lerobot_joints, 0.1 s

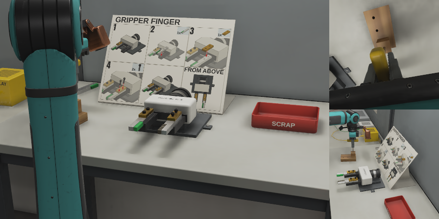R joints -23 2 96 0 83 36, 630 236 131, 0 0 -100, 24 97 0, 17. Base. Camera -666 -395 536, 91 25 -34, 26 -97 -2
{"j1.pos": -22.6, "j2.pos": 1.8, "j3.pos": 95.6, "j4.pos": -0.1, "j5.pos": 82.6, "j6.pos": 36.2, "grip.pos": 16, "forward.pos": 0.0, "left.pos": 0.0, "turn_left.pos": 0.0}

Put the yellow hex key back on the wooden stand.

{"j1.pos": -22.6, "j2.pos": 1.8, "j3.pos": 96.8, "j4.pos": -0.1, "j5.pos": 81.4, "j6.pos": 36.2, "grip.pos": 0, "forward.pos": 0.1, "left.pos": 0.0, "turn_left.pos": 0.0}
